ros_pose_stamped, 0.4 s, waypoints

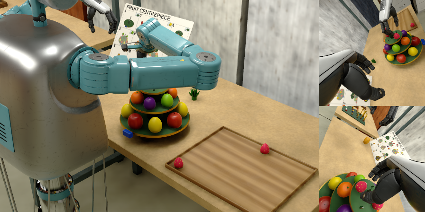R 411 -34 1109, 0 0 -100, 62 79 0, 42, tips 15 18 124, 21 75 125, 4 75 125. L 458 239 1184, 0 0 -100, -53 85 0, 55, tips 15 -12 124, 21 -81 125, 4 -82 125. Base. Camera -697 -1176 1897, 62 60 -51, 69 -73 -2
right_pose: {position: {x: 0.4108, y: -0.0339, z: 1.1091}, orientation: {x: 0.327, y: 0.945, z: 0.001, w: 0.001}}
right_gripper: {position: 0.0417}
right_thumb: {thumb_x: 0.0150, thumb_y: 0.0184, thumb_z: 0.1243}
right_index: {index_x: 0.0209, index_y: 0.0750, index_z: 0.1249}
right_middle: {middle_x: 0.0040, middle_y: 0.0752, middle_z: 0.1251}
left_pose: {position: {x: 0.4581, y: 0.2391, z: 1.1839}, orientation: {x: -0.277, y: 0.961, z: 0.000, w: 0.000}}
left_gripper: {position: 0.0553}
left_thumb: {thumb_x: 0.0153, thumb_y: -0.0115, thumb_z: 0.1242}
left_index: {index_x: 0.0207, index_y: -0.0815, index_z: 0.1251}
left_middle: {middle_x: 0.0036, middle_y: -0.0821, middle_z: 0.1254}
base: {forward: 0.0000, left: 0.0000, turn_left: 0.000}

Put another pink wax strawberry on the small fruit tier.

right_pose: {position: {x: 0.3889, y: -0.0922, z: 1.1153}, orientation: {x: 0.402, y: 0.916, z: 0.000, w: 0.001}}
right_gripper: {position: 0.0421}
right_thumb: {thumb_x: 0.0152, thumb_y: 0.0183, thumb_z: 0.1243}
right_index: {index_x: 0.0212, index_y: 0.0746, index_z: 0.1249}
left_pose: {position: {x: 0.4583, y: 0.2386, z: 1.1844}, orientation: {x: -0.277, y: 0.961, z: 0.000, w: 0.001}}
left_gripper: {position: 0.0554}
left_thumb: {thumb_x: 0.0146, thumb_y: -0.0118, thumb_z: 0.1241}
left_index: {index_x: 0.0207, index_y: -0.0812, index_z: 0.1250}
left_middle: {middle_x: 0.0037, middle_y: -0.0813, middle_z: 0.1253}
base: {forward: 0.0000, left: 0.0001, turn_left: 0.000}
